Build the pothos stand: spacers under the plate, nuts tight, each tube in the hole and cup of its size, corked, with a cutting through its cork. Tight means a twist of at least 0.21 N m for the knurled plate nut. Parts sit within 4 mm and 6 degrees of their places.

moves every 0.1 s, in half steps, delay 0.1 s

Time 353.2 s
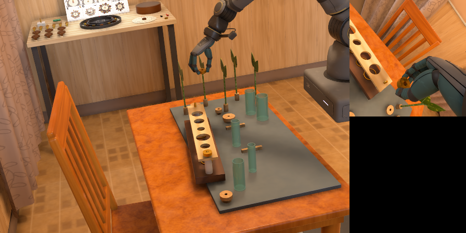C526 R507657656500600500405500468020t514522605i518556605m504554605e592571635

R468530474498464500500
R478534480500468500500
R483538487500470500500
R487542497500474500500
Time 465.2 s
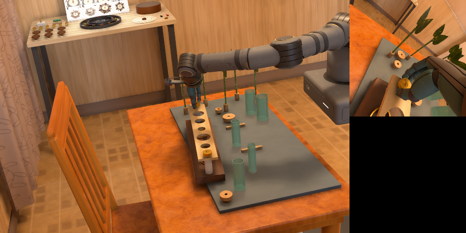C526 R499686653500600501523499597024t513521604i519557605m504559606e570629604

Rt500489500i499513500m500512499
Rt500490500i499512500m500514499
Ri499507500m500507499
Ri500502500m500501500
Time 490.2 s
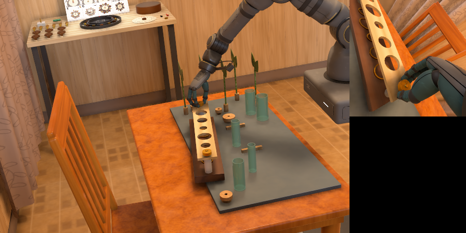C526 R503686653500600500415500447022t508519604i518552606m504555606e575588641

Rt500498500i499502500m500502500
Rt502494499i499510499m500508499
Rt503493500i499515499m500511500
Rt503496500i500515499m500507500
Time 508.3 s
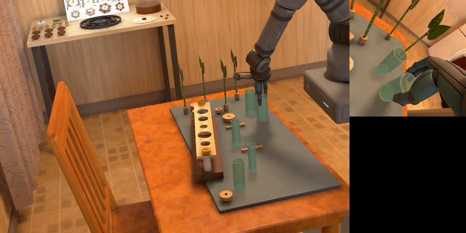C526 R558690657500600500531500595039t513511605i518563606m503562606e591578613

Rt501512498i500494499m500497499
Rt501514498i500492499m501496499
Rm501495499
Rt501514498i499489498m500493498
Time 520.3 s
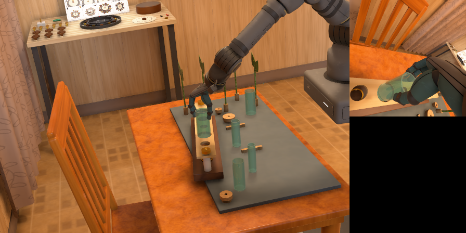C526 R503672600500600498422502562037t513512605i518562605m504562605e587583609

R499504494
R499504494
R499504496
R500508498
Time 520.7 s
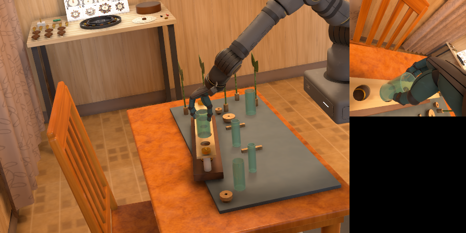C526 R502673599500600498422501562037t513512605i518562605m503562605e587584608

R500510500
R500514500
R500516500
R500518500
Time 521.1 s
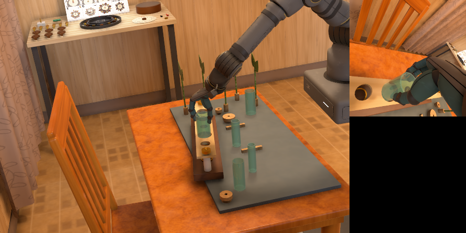C526 R502675598500600498422501562037t513512605i518562605m504562605e586585608

R500518502
R500518502
R498518502
R498518502
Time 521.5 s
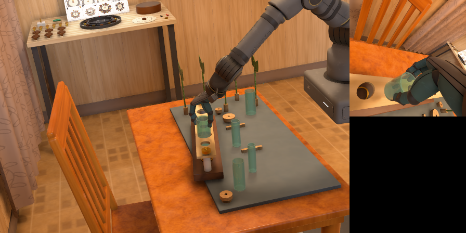C526 R503678598500600498422501562037t513512605i518562605m504562605e585586607

R498516502
R500512502
R500508502
hold
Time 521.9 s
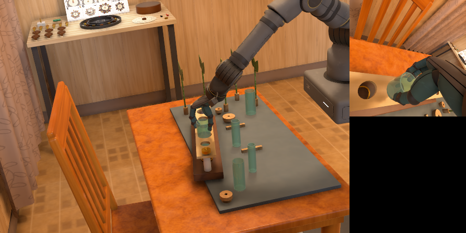C526 R502681598500600498422501562037t513512605i518562605m503562605e584588606

hold
hold
R500502502
hold
R500506502
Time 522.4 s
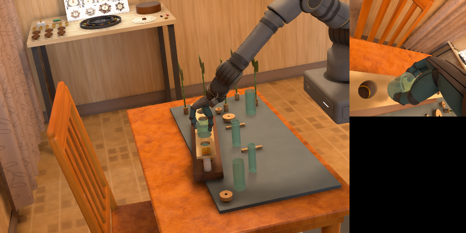C526 R502682598500600498422501562037t513512605i518562605m503562605e584588606

R500506500
R500508500
R500508500
R500508502
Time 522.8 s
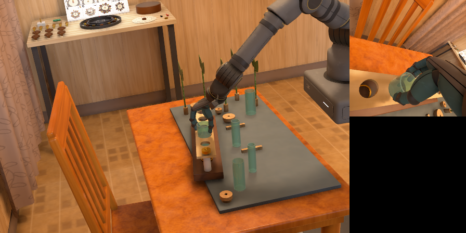C526 R502683598500600498422501562037t513512605i518562605m503562605e584589605

R500508502
R500508502e495504505
R500508502
R500508502
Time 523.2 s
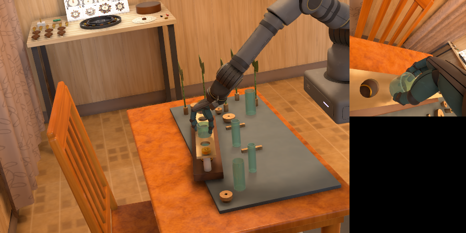C526 R503684598500600498422501562037t513512605i518562605m504562605e584589605

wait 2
R500506502t500508499i500495499m500498500
R500504502t500499500i500499500m500499500
R500502502i500501500m500501500
R500498500502500500500t500499500i500502500m500502500
R500488500t500499500i500502500m500503500
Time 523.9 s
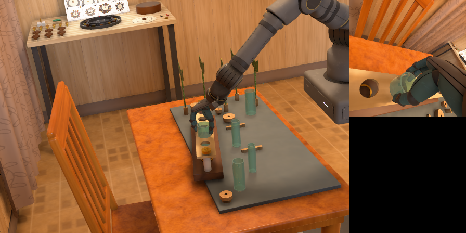C526 R503684598500600498422501562040t513510605i518563605m503562605e583589606

R498478502t500498500i500503500m500503500
R499470504t500493500i500509500m500509500
R499468504i500510500m500510500
R500468502t500496500i499507500
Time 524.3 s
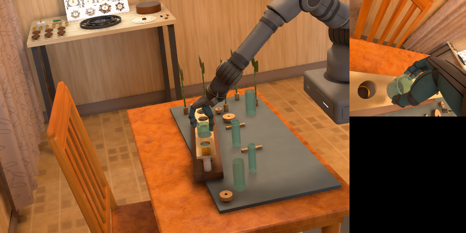C526 R502680598500600499422501562051t513506605i518570606m503569605e584588607

R502470500502500500500
R502478502
R500484500
R500492502
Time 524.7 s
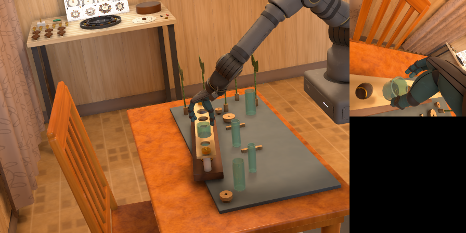C526 R503676598500600500422500562058t513503605i518574605m503575605e586585608

hold
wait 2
R505500505500498500500
R514500507500494500500t500504500i500498500m500498500
R528500515500490500500t500502500i500499500
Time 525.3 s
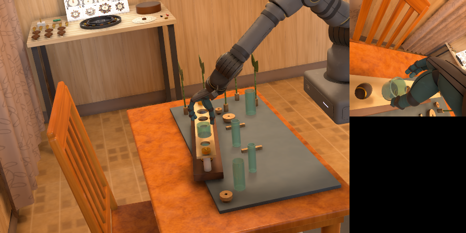C526 R503675598500600500422500562058t513503605i517574605m503575605e586585609

R541498522500484500500t500502500i500498500
R555502531500480500500t500507500i500495500m500497500
R565502538500476500500t500504500i500496500m500496500
R572504540500474500500i500498500m500498500e550458516
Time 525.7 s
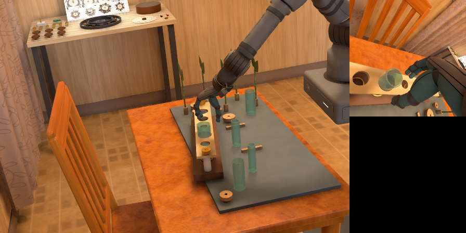C526 R509675602500600500417500555052t513507605i517571605m503572605e590580611

R570504541500474500500t500501500i500499500m500498500e550462514
R565508536500478498500t500502500i500498500
R557514531500482498500t500507499i500495499m500498499
R546520523500488498500t500501500i500499500m500499500
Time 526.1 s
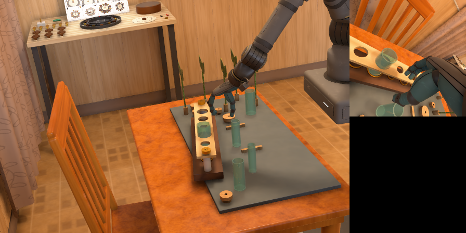C526 R521676608499600500409499542046t513510605i517569605m503569605e599573613

R535526519500492500500m500499500
R521528514
R514526509
R507520507
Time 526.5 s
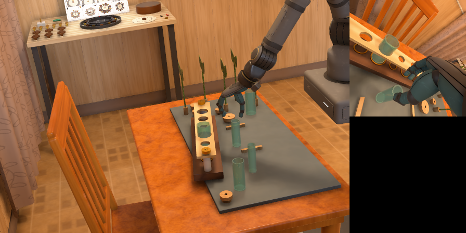C526 R528680612499600500407500536043t513512605i517567605m503568605e602572612

R505512505
hold
hold
hold
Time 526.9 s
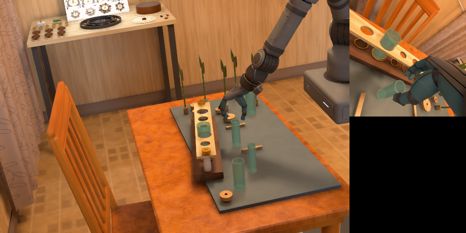C526 R529683613500600500407500536043t513512605i517567605m503568605e602573609

R498502502
R500506502
R500512500
R500516500e499514476
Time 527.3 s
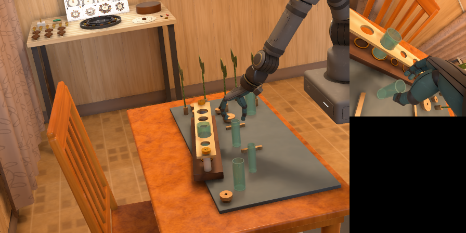C526 R529683613500600500407500536043t513512605i517567605m503568605e602574608

R500520500i500499500m500499500e499520467
R500522502t500501500i500498500m500498500e501524463
R500522502t500504500i500497500m500499500e499522467
R498520502t500502500i500498500m500498500e495520475
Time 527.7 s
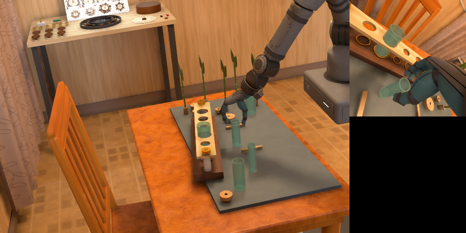C526 R529687613500600500407500537042t513512605i517566605m503567605e602577603

R498516502t500504500i500497500
R498512502t499500500i501500500
Rt500499500i500501500
Ri500501500
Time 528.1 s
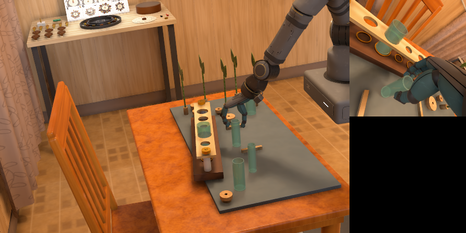C526 R529690613500600500407500537037t513515605i518564606m503565605e600579601

Rt500499500
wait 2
R498500498
hold
R498500498
hold
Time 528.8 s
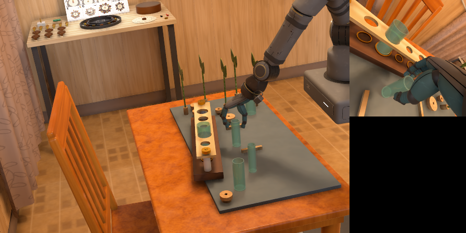C526 R529690612500600500407500537039t513514605i518565605m503565605e600580600

R498500500
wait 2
Rt500503500i500497500m500497500
Rt500505500i500495500m500495500
Rt500505500i500495500m500495500
Rt500505500i500494500m500495500
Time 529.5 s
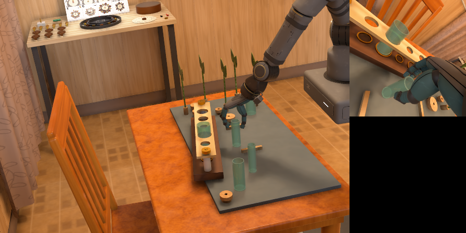C526 R529690612500600500407500536034t513516605i518562606m503563605e600580600

Rt500505500i500494500m500495500
Rt500505500i500494500m500495500
Rt500501500i500494500m500495500
Rt500504499i500498499m500500499
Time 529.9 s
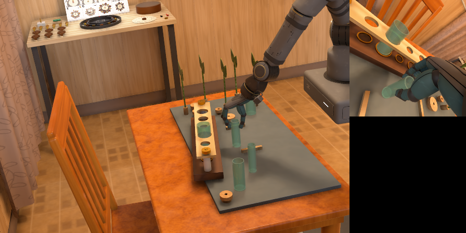C526 R529690612500600500407500536024t513520605i518556606m503557605e600580600

Rt500509497i500496498m500500499
Rt501513497i500495498m500499499
Rt501511497m500497499
Rt501509498
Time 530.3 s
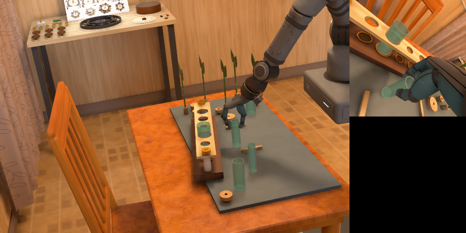C526 R529690612500600500407500536022t513521604i518556605m503557605e600580600

Ri499493498m500496499
hold
hold
R500496500
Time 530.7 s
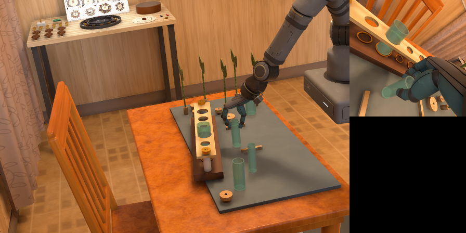C526 R529690612500600500407500536022t513522604i518556605m503557605e600580600

R500492500
R500486500e506490511
R500480502e504482522
R498476502e502478530
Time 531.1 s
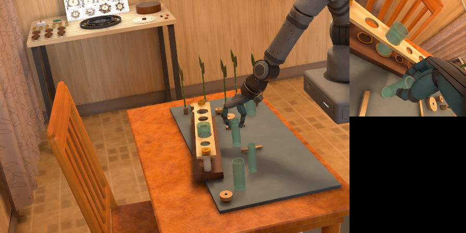C526 R529689612500600500407500536022t513522604i517555605m503557605e601579600

R498476502e504478530
R498480502e504482528
R500484502e502486522
Re503490514
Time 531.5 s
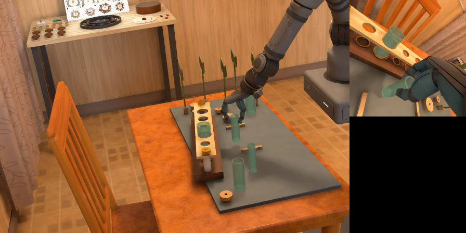C526 R529685612499600500407500537022t513522604i517555605m503557605e601576605

hold
hold
hold
R500494500
R500486498
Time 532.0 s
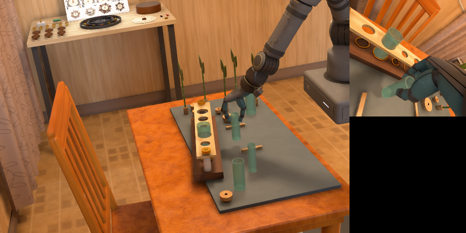C526 R529684612500600500407500536022t513522604i517555605m503557605e602575607

R499474494
R498464492
R498454488
R495446485
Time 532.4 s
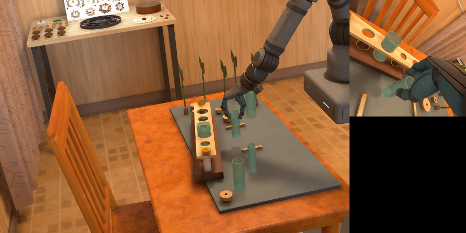C526 R529681611499600500407500537022t513522604i517555605m503557605e603572611

R491444477
R487448466
R484456450
R478464435
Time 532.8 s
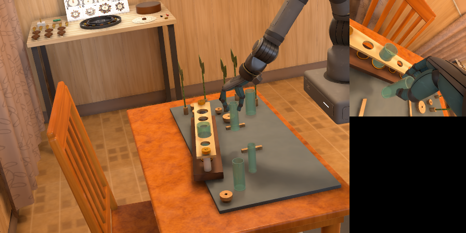C526 R528671607499600500407500536022t513522604i517555605m503557605e605568618

R471470426
R462476424
R453482432
R447490439500502500500
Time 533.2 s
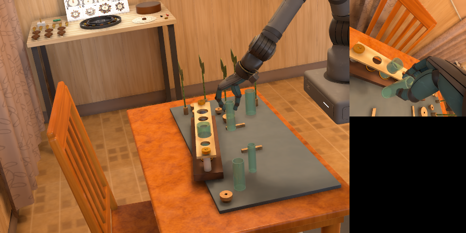C526 R523666595500600500407500537022t513522604i517555605m503557605e604570616

R437494452
R431496463502504502500e456538466
R430500476e457540472
R436504485500504502500e460540475
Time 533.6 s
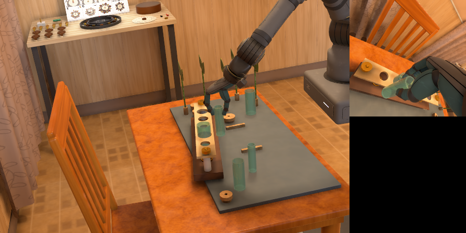C526 R513664586500600501407500538022t513522604i517555605m503557605e596575611

R449508490
R462510495500502502500
R479508498
R490506500
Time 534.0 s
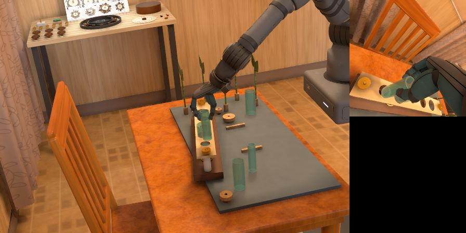C526 R504666583500600501408499539022t513522604i517555605m503557605e590582607

hold
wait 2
R500500502
R500502502
R500504502
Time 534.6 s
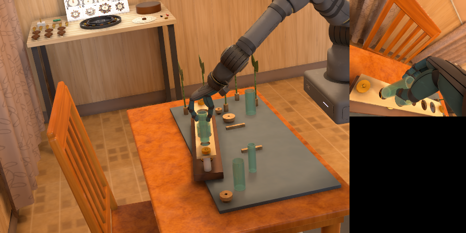C526 R502667583499600502408498540022t513522604i517555605m503557605e589583606

R502506500
R502506500
R500508500
R498508502
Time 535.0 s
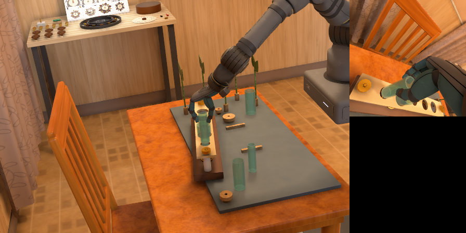C526 R503668583499600502408498540022t513522604i517555605m503557605e589583606

R498510502
R500508502
R500508502
R500506500
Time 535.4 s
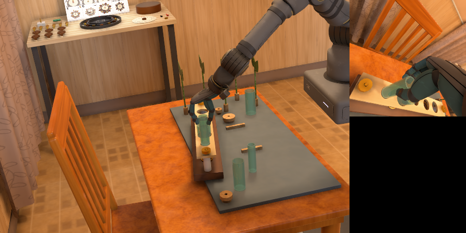C526 R503669583499600502408498540022t513522604i517555605m503557605e589584606

R500506502
hold
R500502502
hold
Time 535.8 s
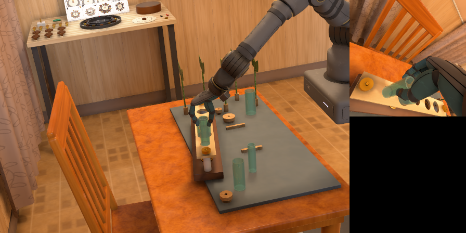C526 R503670583499600502408498540022t513522604i517555605m503557605e589584605

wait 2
R498500502
R498502502
R499506504
R501508504
R503512504
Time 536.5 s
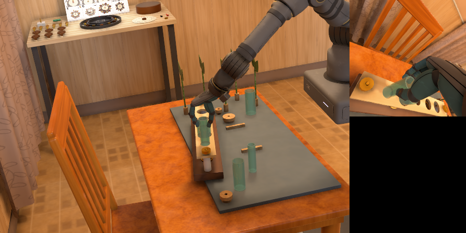C526 R503671583499600502408498540022t513522604i517555605m503557605e588585605

R502514502
R500518500t500509498
R498520500
R498522500
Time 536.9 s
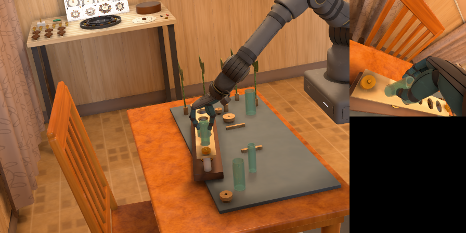C526 R503674583499600502408498540022t513522604i517555605m503557605e588586605

R500522500
R500520500
R502518502
R502516502
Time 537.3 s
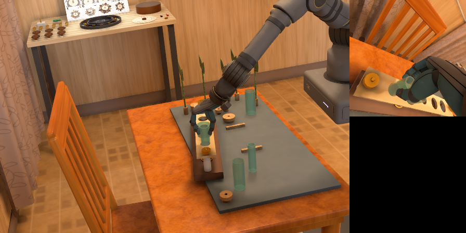C526 R503678583499600502408498540022t513522604i517555605m503557605e587588603

R503516504
R500514502
R498510502
hold
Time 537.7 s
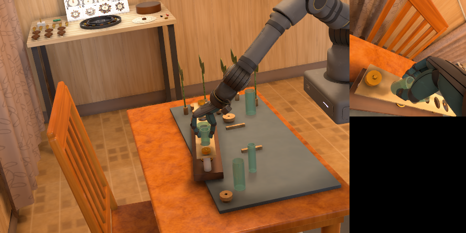C526 R503681583499600502408498540022t513522604i517555605m503557605e586589603

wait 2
R500500502
hold
R500504502
R498504502
R498506502
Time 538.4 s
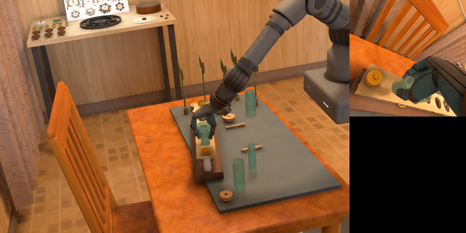C526 R503681583499600502408498540022t513522604i517555605m503557605e586589602

R498506502
R500506502
R500504502
hold
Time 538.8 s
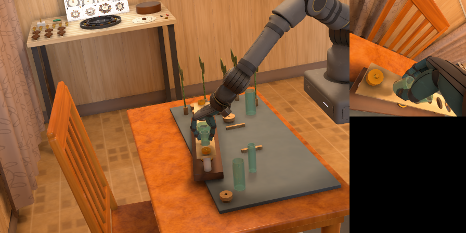C526 R503683583499600502408498540022t513522604i517555605m503557605e586590602

hold
hold
Rt500504499i500497499m500498499
R500498502t500499500i500499500m500499500
R500494502i500501500m500501500
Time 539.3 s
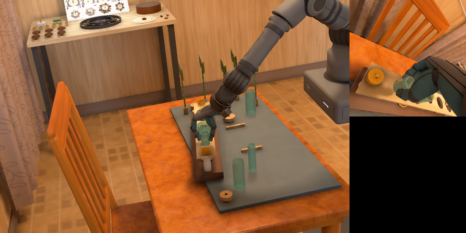C526 R503683583499600502408498540023t512521604i517555605m503557605e586590602

R500488502t500499500i500502500m500502500
R500480502500500498500t500499500i500503500m500503500
R498472502498500498500t500497500i500503500m500503500e507488507
R498466502t500493500i500509500m500508500e508484509
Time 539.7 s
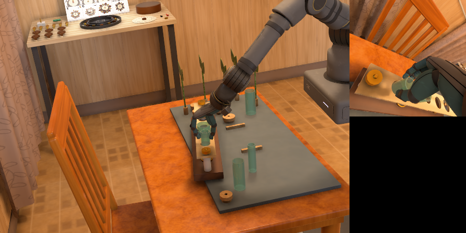C526 R503681583499600502408499540027t512519604i517558605m503560605e586589603

R498466500e508482509
R500472500498500498500e504486509
R498482502
R500490502
